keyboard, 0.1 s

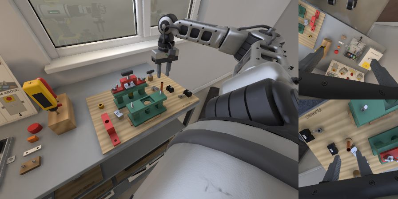R 70 283 479, 0 100 0, -93 0 -37, 36. L -378 -78 43, 0 100 0, -67 0 -74, 110. Base. Head -48 44. Camera 427, 0 69 72, 100 0 0

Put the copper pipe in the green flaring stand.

R> f1
